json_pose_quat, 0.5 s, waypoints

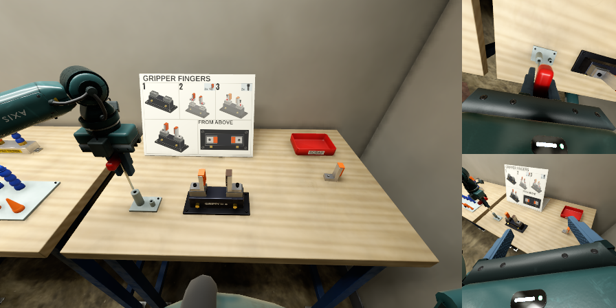R 263 -337 382, 82 36 -45, 45 -89 10, 110. L 487 208 141, -2 0 -100, -14 -99 0, 17. Base. Head -8 39. Camera 114 -11 469, 77 -10 -63, -13 -99 0
{"right": {"position": [0.263, -0.337, 0.382], "rotation": [0.080, -0.822, -0.221, -0.520], "gripper": 0.110}, "left": {"position": [0.487, 0.208, 0.141], "rotation": [0.001, -0.998, 0.069, 0.008], "gripper": 0.017}, "base": [0.000, 0.000, 0.000], "head": [-0.132, 0.681]}

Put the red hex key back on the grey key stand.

{"left": {"position": [0.487, 0.207, 0.130], "rotation": [0.001, -0.998, 0.069, 0.007], "gripper": 0.000}, "head": [-0.134, 0.679]}
